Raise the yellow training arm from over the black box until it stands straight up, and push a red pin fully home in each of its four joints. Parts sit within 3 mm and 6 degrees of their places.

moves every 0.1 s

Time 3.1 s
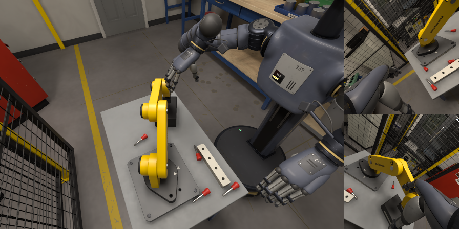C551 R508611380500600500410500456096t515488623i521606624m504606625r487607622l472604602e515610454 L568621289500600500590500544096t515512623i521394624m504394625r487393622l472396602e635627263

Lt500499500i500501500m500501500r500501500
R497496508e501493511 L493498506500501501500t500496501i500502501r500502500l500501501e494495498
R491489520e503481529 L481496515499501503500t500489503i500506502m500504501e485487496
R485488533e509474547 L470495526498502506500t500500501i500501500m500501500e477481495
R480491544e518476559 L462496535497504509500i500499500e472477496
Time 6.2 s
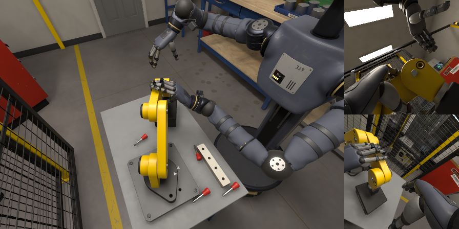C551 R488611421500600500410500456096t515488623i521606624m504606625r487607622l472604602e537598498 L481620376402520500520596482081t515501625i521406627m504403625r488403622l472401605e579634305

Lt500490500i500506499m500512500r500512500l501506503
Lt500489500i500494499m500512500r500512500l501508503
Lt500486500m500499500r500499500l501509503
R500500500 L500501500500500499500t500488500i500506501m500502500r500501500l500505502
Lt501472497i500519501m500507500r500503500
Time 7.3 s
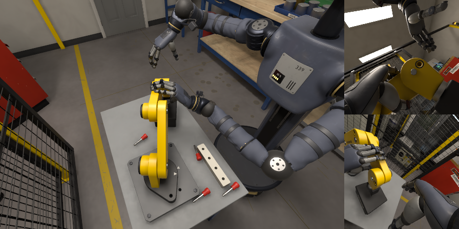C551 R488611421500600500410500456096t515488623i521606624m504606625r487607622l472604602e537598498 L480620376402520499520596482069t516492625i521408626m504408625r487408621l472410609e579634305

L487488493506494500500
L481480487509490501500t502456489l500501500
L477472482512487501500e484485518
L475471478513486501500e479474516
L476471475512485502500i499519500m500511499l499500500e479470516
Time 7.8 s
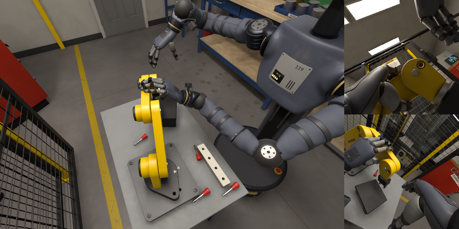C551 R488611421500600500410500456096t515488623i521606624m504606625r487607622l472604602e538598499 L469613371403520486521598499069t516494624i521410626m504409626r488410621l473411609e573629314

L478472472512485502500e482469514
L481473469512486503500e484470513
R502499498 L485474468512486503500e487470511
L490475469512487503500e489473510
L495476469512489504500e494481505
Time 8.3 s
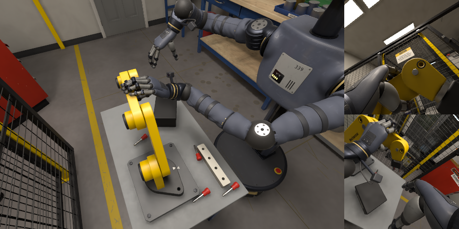C551 R487611421500600500410500456096t515488623i521606624m504606625r487607622l472604602e537598498 L459601358408520467513597522069t517494624i522410626m505409626r488410621l473411609e565614322

L500477469511492504500e496485498
L505478470511494505500e498484491
L509478471512496505500e500487486
L512479472512498504500e502488481
L513480472511499505500e504488478
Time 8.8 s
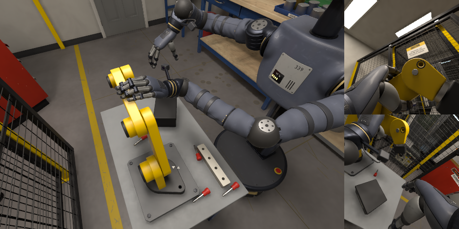C551 R487611421500600500410500456096t515488623i521606624m504606625r487607622l472604602e537598498 L460592347409519463502591541069t517494624i522410626m505409625r488410621l472411609e564607318

L514481472511499505500e505490478
R502499499 L514482471511499505500e505489478
L514484471511499505500t499455490i499520499r500507500e506489478
L514485472511499504500e507492479
L513487474510499504500e507496482
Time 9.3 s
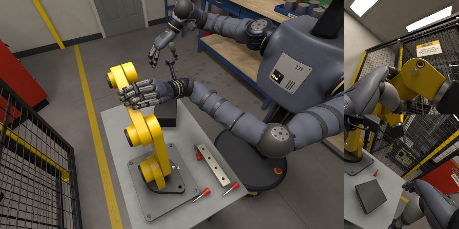C551 R487611421500600500410500456096t515488623i521606624m504606625r487607622l472604602e537598498 L466585336408517466495584555069t517494624i522410626m505409626r488410621l472411609e566603308

L512489477508500504500
L510492481506500503500
L508494485505500501500
L505496490503500500500
hold
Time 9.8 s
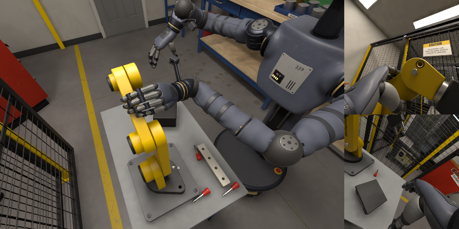C551 R488611421500600500410500456096t515488623i521606624m504606625r487607622l472604602e537598498 L469582329407516467491576564069t517494624i521410626m504409626r488410621l472411609e568603304

hold
hold
L501498497t498467495i499514500m500508499r500505500
L499499499500500500500t499490500i500504500m500502500r500501500
Lt500501500i500499500m500499500r500499500l500499500
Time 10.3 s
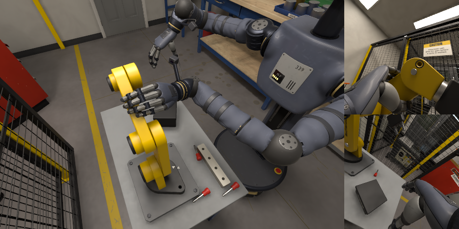C551 R488611421500600500410500456096t515488623i521606624m504606625r487607622l472604602e537598498 L469582329407515466490577564071t516494624i521409626m504408625r487409621l472411609e568603304

Lt501502500i500498500m500498500r500498500l500497500
Lt500503500i500497500m500497500r500497500l501498500
L502499500t500504500i500496500m500495500r500495500l500496498
L515497507498500499500t499515499i500488499m500488500r500491500l500492496
L528496515495500498500t499515499m500488500r500490500l499489495e505497489
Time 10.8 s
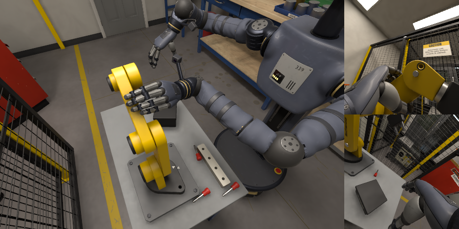C551 R488611421500600500410500456096t515488623i521606624m504606625r487607622l472604602e537598498 L473581331407516466491578562093t516506624i521398625m504399626r487401621l473403606e569603303

L533496526488500496500t499509499i500493499m500493500l500493497e503493492
L530497533480499494500m500499500r500496500l500497498e501489496
L520499535476499492500i500501500l500499499e498484501
L509500532474500491500t500499500e497482503
L500501529474500491500e496483506
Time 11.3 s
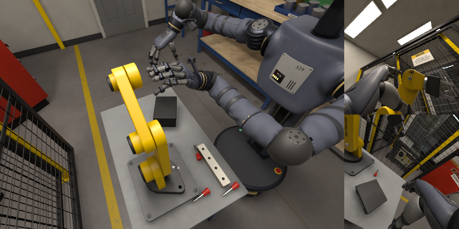C551 R488611421500600500410500456096t515488623i521606624m504606625r487607622l472604602e538598499 L485580347409512460502597526096t515511623i521397625m504395626r487395621l473400605e569597302

L495502524474499492500e496483506
L491503522474500492500e497482506
L486503520474500491500e498481506
L481503517475500491500e497480509
L477502514476500492500e497485509
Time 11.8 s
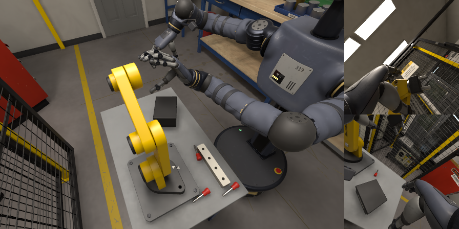C551 R488611421500600500410500456096t515488623i521606624m504606625r487607622l472604602e537599498 L477581358411504455516596477096t516511623i521396625m504395626r487395621l473400605e567587306

L474501510478500493500e498495506
L472503504482500494500e498507504
L474503498489501496500e498515502
L479501494495501497500e499515500
L488500495
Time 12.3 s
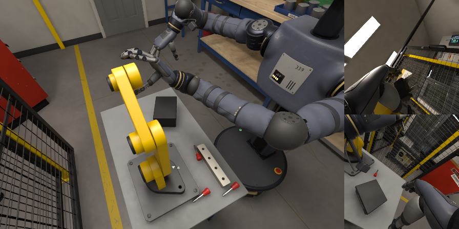C551 R488611421500600500410500456096t515488623i521606624m504606625r487607622l472604602e537598498 L464582359411501454524586455096t516511623i521396625m504395626r487395621l473400605e566590309

hold
hold
L501500500500500500500
L500501499
hold
hold
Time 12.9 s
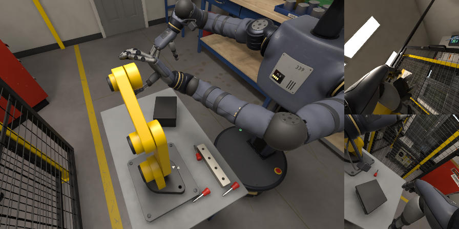C551 R488611421500600500410500456096t515488623i521606624m504606625r487607622l472604602e538598499 L464582359411500454524586455096t516511623i521396625m504395626r487395621l473400605e566590309

L502499499500500501500t499487501i500511501m500507500r500509500l499508504
L503499498t499484501i500515501m500511500r500513500l500512505
Lt500485501m500511500r500512500l500512504
Lt500488500i500511500m500511500r500512500l500512501
L501500500t500487500i500511500m500511500r500513500l499509500
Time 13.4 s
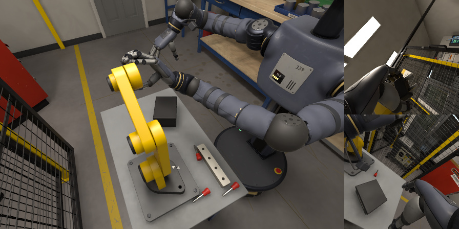C551 R488611421500600500410500456096t515488623i521606624m504606625r487607622l472604602e538598499 L465582358411500454523586455071t515495624i521411626m504406626r487408621l473414610e566590308

Lt500487500i500511500m500512500r500512500l499506499
Lt500490500i500511500m500512500r500512500l499499499
Lt500502500i500500499r500504500l500498500
Lt501487498i500508499m500501499l500501500
Lt502470492i499516497m500504498r500502500
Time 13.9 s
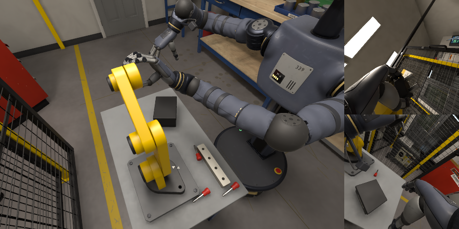C551 R488611421500600500410500456096t515488623i521606624m504606625r487607622l472604602e538598499 L465582358411500454523586455050t515485624i521420625m504419626r487423621l472419609e566590308

Lt504458486i499523495m500508497r500505499
Lm500509498r500506499l500502500
Lt504459485i499527494m500513497l500503500
L501498500
L502493498504500502500
L504486495507500504500t504459486l500503500
L506479490510500506500t503460486i500525495m500511498
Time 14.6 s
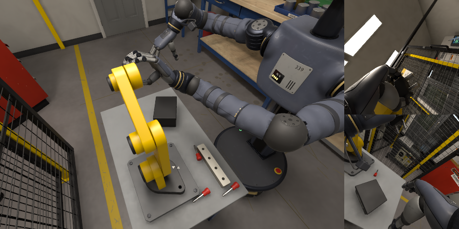C551 R487611421500600500410500456096t515488623i521606624m504606625r487607622l472604602e538598499 L465580358411500455521588458048t516483624i521420625m504420625r487424621l473421609e566591308

L508475486512499508500t502461487i500524495l500503500
L509473484513499508500t500462488m500510498e502497496
L509474482514499508500t500464489i499523496m500509498e502497496
L510474481514499509500t499465489i499522496e501498497
L509476480514499508500t499466490e502499496
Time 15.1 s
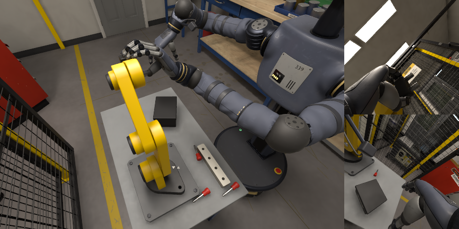C551 R488611421500600500410500456096t515488623i521606624m504606625r487607622l472604602e538598499 L468569353411500455511597478048t517483624i521420625m504420625r487425621l473422609e567590306

L510476478514499508500i499521496
L511478477514499508500t498466490
L511480476514499508500
L512482476514498508500
L512484474514498508500
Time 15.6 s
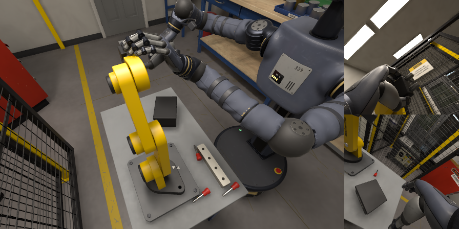C551 R488611421500600500410500456096t515488623i521606624m504606625r487607622l472604602e537599498 L473557343411500455498600506048t517483624i521420625m504420625r487425621l473422609e568591304

L512484473515499508500e503501493
L513484472517499510500t497465489i500522496m501509498e501500497
L513484472520498511500e499502501
L511484476522498512500e497504506
L510484481524499513500e494504511
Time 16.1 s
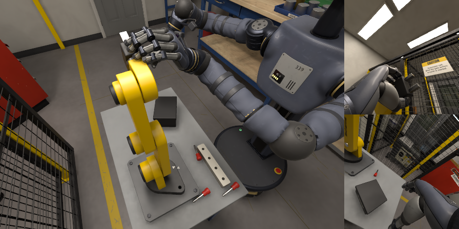C551 R488611421500600500410500456096t515488623i521606624m504606625r487607622l472604602e537598498 L478548332411500455481590538048t514484624i522422625m505421625r487425621l473421609e568592303

L508485485524499513500t500464490i499519497m500507499e494497514
L507485488524499513500e495487513
L506486489523499514500t503464491i499517497r501504500e497482511
L507488488523499513500t505465491i499516497e498480509
L507490487524499513500e500481507
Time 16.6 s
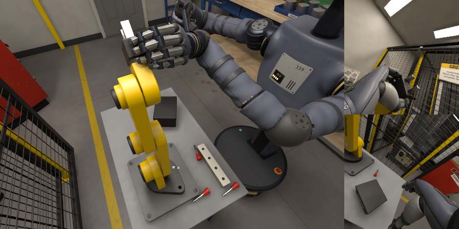C551 R488611421500600500410500456096t515488623i521606624m504606625r487607622l472604602e537598498 L482541325411500455463559572048t511485624i522423626m505421625r488424622l473419609e566585309

L508491485524499513500t506467492i499515497m500506499r500504499l499504501e500481506
L508494485523499512500e502483503
L509496485523499512500t506467492l498503501e502486502
L508498485521499511500t506465491i499516497l498502500e503485500
L507500487518500509500t506464490m499507498e504485497
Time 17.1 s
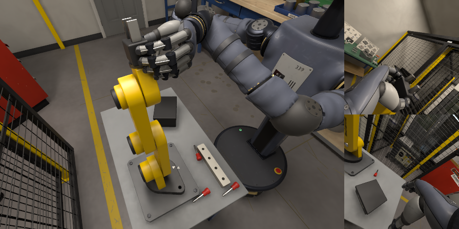C551 R488611421500600500410500456096t515488623i521606624m504606625r487607622l472604602e537598498 L486537317411500454455515588049t513485624i522422626m505421626r488424621l473419609e567576310

L505501490514500507500t506463490i499518496e504490496
L504502493511499505500t505463489l498503500e503492498
L502502497506499503500t505463489i499519496m500508498l498504500e501495500
Li499520496
hold
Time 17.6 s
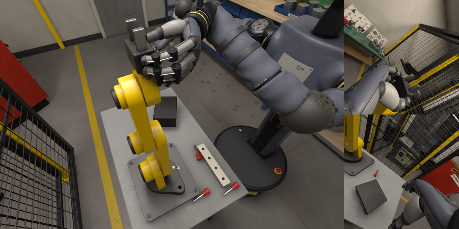C551 R488611421500600500410500456096t515488623i521606624m504606625r487607622l472604602e538598499 L487537314411500454454497589048t515484624i522421626m504420625r488424621l473420609e568572309

hold
L500502500t502480496i499511498m500504499r500502500l499502500
L501502499t499500500i500501500m500501500r500500501l500499500
Lt500501500i500498500m500498500r500498500l500498500
Lt500502500i500497500m500497500r500497500l500497500
Lt500502500i500496500m500495500r500496499l500496500
L501502501t500508500i500493500m500492500r500492500l500492500
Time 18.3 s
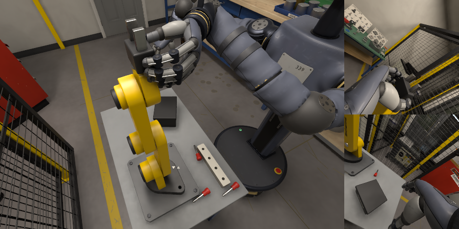C551 R488611421500600500410500456096t515488623i521606624m504606625r487607622l472604602e538598499 L488538314411500454454497589055t515488624i522418626m504417626r488421622l473417609e568572308

L508505506499502498500t500517499i500486500m500485500r500485500l500490499e500506496
L516508511498503497500t500513500i500489500m500489500r500486500e493536500
L521511511498503495500t500507500m500495500l500494498e486559512
Re501499501 L524525512497505490500e489572517
L527540515495509484500t500498500e497573516
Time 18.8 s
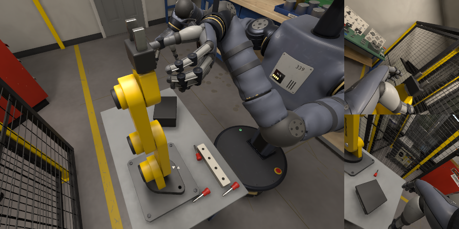C551 R488611421500600500410500456096t515488623i521606624m504606625r487607622l472604602e538598499 L496545319409507460460504592082t515502624i522406626m504405626r488406621l473405607e565594312

L526549515493512481500i499500500e505568512
L522550513492513479500t500499500e510559509
L518553512492514478500e514553507
L515554512492514477500e516546506
L513554510492514477500e518541504
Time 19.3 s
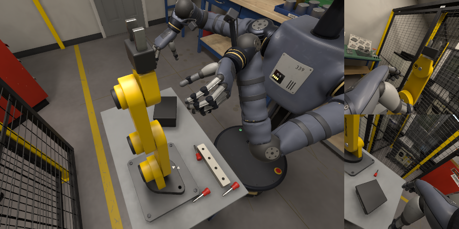C551 R488611421500600500410500456096t515488623i521606624m504606625r487607622l472604602e538598499 L508574327410540480491528596080t515501624i521406626m504405626r488405621l473404607e571626316

L512554509493514477500e519537503
L510554509493514476500e519533502
L508555510493514476500e520529501
L507555511493514477500
L506555510493514477500
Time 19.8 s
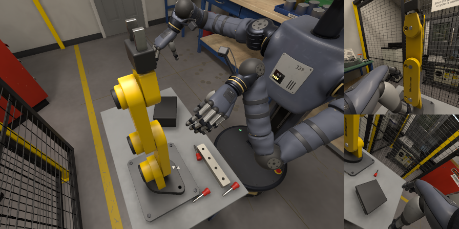C551 R488611421500600500410500456096t515488623i521606624m504606625r487607622l472604602e538598499 L514606333432573493531537588080t515501624i521406626m504405626r488405621l473404607e582643316

L506555510492515477500
L505556510492515477500
L504556510493514477500e515512493
L503555510493514477500
L503554512493514477500
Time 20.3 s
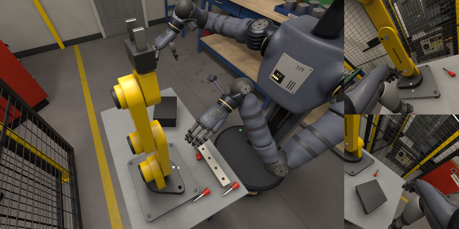C551 R488611421500600500410500456096t515488623i521606624m504606625r487607622l472604602e538598499 L518637339468595494568527568080t515501624i521406626m504405626r488405621l473404607e591652313

L503554514493514477500
L502553515494514478500
L501550514494512481500e503503503
L501541513495510485500
L501529511497507488500
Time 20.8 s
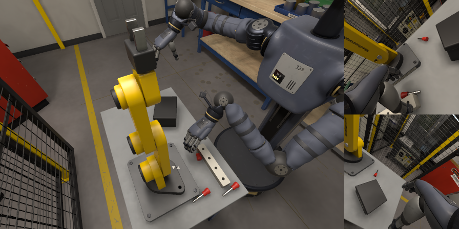C551 R488611421500600500410500456096t515488623i521606624m504606625r487607622l472604602e538598499 L520665346503599484588505547080t515501624i521406626m504405626r488405621l473404607e593654315

L500516508499504493500
hold
hold
hold
hold
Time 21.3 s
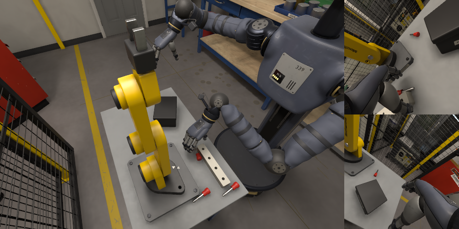C551 R488611421500600500410500456096t515488623i521606624m504606625r487607622l472604602e538598499 L521669348509598483590500544080t515501624i521406626m504405626r488405621l473404607e593655317

hold
Lt500501500i500499500m500505499r500501500
Lt500504500i498495500m500520492r499514499l500506502
Lt500508500i496491499m501543474r500542484l502527502
Lt500510499i495491498m501542459r502551460l506553484
Lm501528459r503536451l506549460
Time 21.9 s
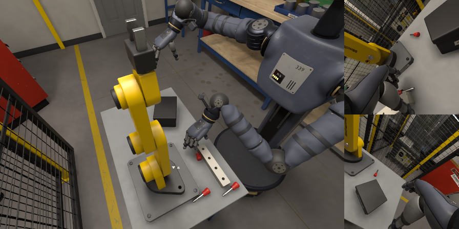C551 R488611421500600500410500456096t515488623i521606624m504606625r487607622l472604602e538598499 L521669348509598483590500544071t515510624i517396625m505451593r489454595l477446602e593655316

Lm500510475r502514462l502527456
Li499498499m501502493l501505469
Lm500501496
Lr500500497
Ll501500498
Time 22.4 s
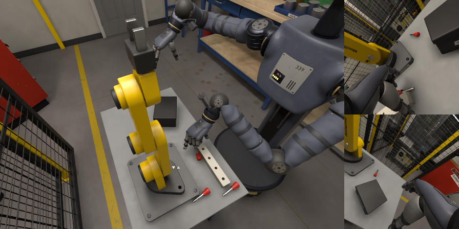C551 R488611421500600500410500456096t515488623i521606624m504606625r487607622l472604602e538598499 L521669348509598483590500544070t515512623i515397625m506456575r490460566l479461561e593655316

Lr500500499
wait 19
L500502500t500492501i499504500
L500504501t500484501i499512500
L500505501499500500500t500485501i500511500
L499506501t500488500
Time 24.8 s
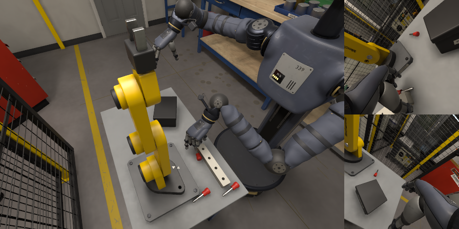C551 R488611421500600500410500456096t515488623i521606624m504606625r487607622l472604602e538598499 L521670348509598483590500544054t515501624i515407627m506456574r490460566l479461560e593655317

L499507501500501500500t500487500i500509499
L500508501t500486500i500512500
L500509500t500488500i500513500
L500508499t500490500i500513500
L500506499t500492500i500512500
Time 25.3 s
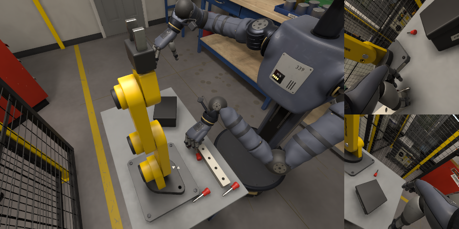C551 R488611421500600500410500456096t515488623i521606624m504606625r487607622l472604602e538598499 L520675348509598483590500544026t515481624i515424625m506457574r490460566l479461560e595656317

L501505500t500492500i500507500
L501505500t500498500i500505500
L500505500t500497500i500503500
L500504500t501492498i501510498m500500499r500500499l500500499
L500503500t500498500i499502500m501500500r500499500
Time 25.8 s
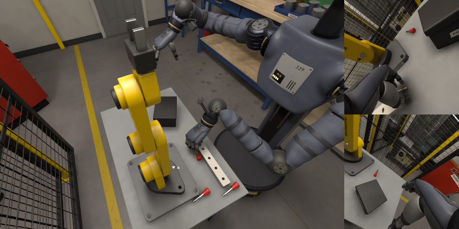C551 R488611421500600500410500456096t515488623i521606624m504606625r487607622l472604602e538598499 L520678348508598482590500544013t515473624i516434625m506457574r490460566l479461560e596657317

L500502500t501491498i501509498m500500499r500500499l500500499
Lt499502501i499497501m500500501r500500501
hold
hold
L500501500t500502500
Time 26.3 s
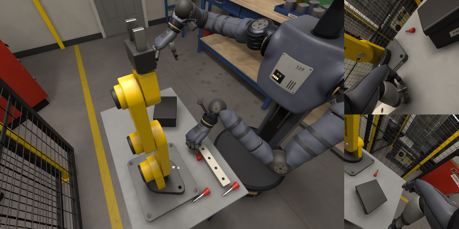C551 R488611421500600500410500456096t515488623i521606624m504606625r487607622l472604602e538598499 L520678348508598482590500544011t515472624i515435625m506457574r490460566l479461559e596657317

L500502500i500499500
L500502500
hold
Li500499500
hold
Lt500496500i500503500
Li500504500
L500501501t500495500
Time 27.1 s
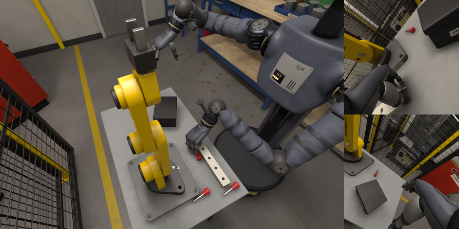C551 R488611421500600500410500456096t515488623i521606624m504606625r487607622l472604602e538598499 L520679348508598482590500544009t515470624i515436625m506457574r490460566l479461559e596657317

L497500505t500496500i500505500
L493500511t500496500i500505500
L489499516t500496500i500505500e485491507
L487499520t500496500i501505500e480486505
L485499521t500496500i501505500e479484507
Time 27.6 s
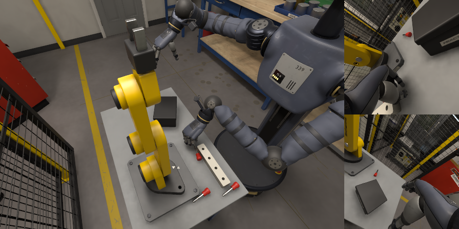C551 R488611421500600500410500456096t515488623i521606624m504606625r487607622l472604602e538598499 L516679355509598482590500544000t515464624i516443626m506457574r490460566l479461559e590654320

L485499522t500496500i501505500e480484510
L486500521t500496500i500505500e481484510
L488501519t500496500e483485509
L490501515t500499500e487488508
L493502511t501493498i502508498m500500499r500500499e491491507
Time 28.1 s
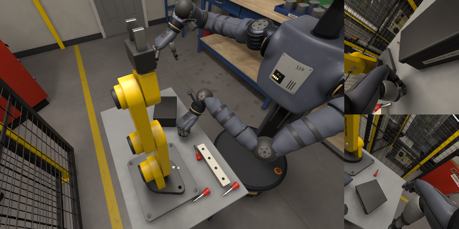C551 R488611421500600500410500456096t515488623i521606624m504606625r487607622l472604602e538598499 L509679365508598482590500544000t515460625i516447626m506457574r490460566l479461559e581646326

L496502506t501489496i502513495m500500497r500500497l501500497e496495503
Lt502487496i502513495
Lt502486495i502514495m500500497r500500497
Lt503485494i503515494m500500497r500500497l501500497
L501501499500499500500i502514494m500500497l500500498
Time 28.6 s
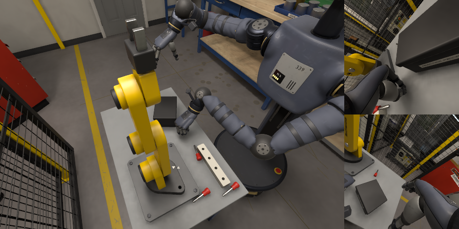C551 R488611421500600500410500456096t515488623i521606624m504606625r487607622l472604602e538598499 L508679367508598482590500544000t514459624i517450625m506457570r490460562l479461556e579644327

L504499495t502494497i501506497m500500499r500500499l500500499
L508497490499500499500t501508500i499490500m500500503r500500502l500500502e500497486
L514497483497500498500t501518500i499479500m500500505r500499504e499491475
L519498477496500498500t500519501i498479501m500500502l500499504e500489469
L521500475496501498500i499486500m500500502r500500502l500500503e506495470
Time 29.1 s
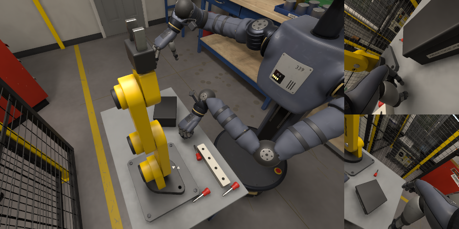C551 R488611421500600500410500456096t515488623i521606624m504606625r487607622l472604602e538598499 L514678360510597479590501544013t515473624i516433625m506457573r491460564l479461557e580641317

L520502475497501498500t500506500r500500502e510500475
L516503479498500498500
L512502484
L509501492
L508501498
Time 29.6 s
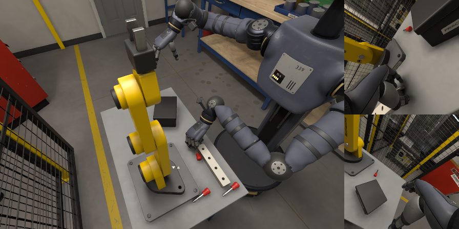C551 R488611421500600500410500456096t515488623i521606624m504606625r487607622l472604602e538598499 L521679350512596476590500544021t515479624i515428625m506457574r491460566l479461559e585642307

L506500502
L504500503
L503500504
L504501503
L504501503
